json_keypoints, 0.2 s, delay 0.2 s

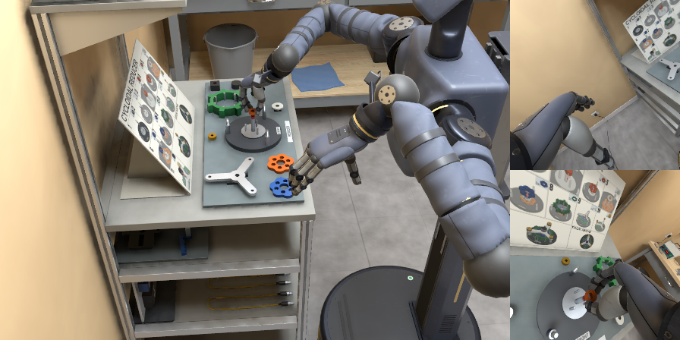R 471 -281 111, 0 1 -100, 76 -65 0, 18, tips 15 29 125, 24 62 125, 6 62 126, -10 43 56, -22 42 51. L 340 301 335, 0 0 -100, -100 0 0, 96, tips 15 12 123, 21 -106 124, 4 -106 125, -13 -107 122, -28 -104 102. Base. Camera 481 1111 1053, -1 -76 -65, -100 3 -2
{"right": {"points": [470.7, -281.6, 231.4, 456.9, -268.7, 111.4, 485.7, -293.2, 111.4], "thumb": [15.3, 29.4, 124.8], "index": [24.0, 62.3, 125.4], "middle": [6.4, 62.0, 125.6], "ring": [-10.4, 42.6, 55.8], "little": [-21.9, 41.6, 50.6]}, "left": {"points": [340.1, 300.6, 455.3, 282.0, 300.6, 335.4, 398.0, 300.6, 335.3], "thumb": [15.1, 12.0, 123.1], "index": [21.1, -105.7, 124.2], "middle": [4.0, -106.2, 125.3], "ring": [-12.5, -106.9, 121.6], "little": [-28.1, -104.4, 102.2]}, "base": [0.0, 0.0, 0.000]}

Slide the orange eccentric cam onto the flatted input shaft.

{"right": {"points": [471.2, -280.6, 227.3, 462.4, -273.3, 107.2, 480.1, -288.4, 107.3], "thumb": [16.2, 42.3, 121.4], "index": [23.1, 57.4, 124.0], "middle": [6.2, 55.5, 123.1], "ring": [-10.2, 42.5, 55.9], "little": [-21.2, 40.8, 51.2]}, "left": {"points": [339.9, 300.8, 455.4, 281.8, 300.8, 335.4, 397.8, 300.7, 335.3]}, "base": [0.2, 0.0, 0.001]}
